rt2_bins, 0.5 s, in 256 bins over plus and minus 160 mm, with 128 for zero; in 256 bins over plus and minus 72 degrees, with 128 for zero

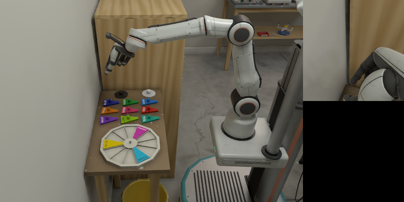R 726 -128 213, 52 6 -85, 11 -99 0, 14, tips 21 41 177, 22 91 178, 9 62 106, -14 57 94, -30 56 85. Camera 457 1069 881, 3 -81 -58, -100 -4 0

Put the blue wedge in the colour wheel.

0 128 128 87 128 128 128 228 128 128 128 128 128 128 128 128 128 128 128 128 128 128 128
